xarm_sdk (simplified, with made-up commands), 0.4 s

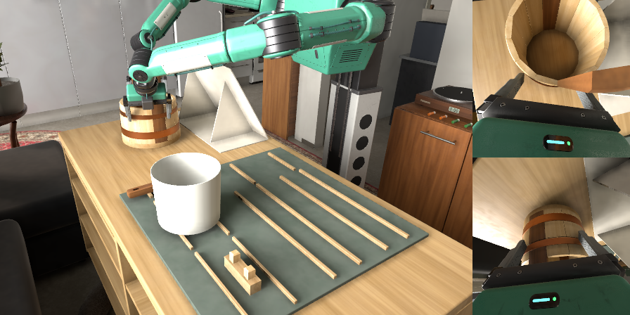R 708 -119 110, 10 50 -86, -98 20 0, 110. L 745 63 113, -9 -49 -87, -98 19 0, 110. Base. Camera 954 1207 541, -36 -81 -45, -91 41 0
right.set_servo_cartesian([707.7, -118.5, 109.9, -179.7, 30.5, -101.3])
right.set_gripper_position(850)
left.set_servo_cartesian([744.7, 63.1, 113.5, -179.7, -29.6, -101.3])
left.set_gripper_position(850)
base.move(0.0, 0.0, 0.0)

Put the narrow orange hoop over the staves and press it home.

right.set_servo_cartesian([708.0, -111.3, 106.1, -179.8, 31.3, -101.5])
right.set_gripper_position(849)
left.set_servo_cartesian([741.1, 54.8, 108.7, -179.7, -30.5, -101.8])
base.move(0.1, 0.0, 0.0)
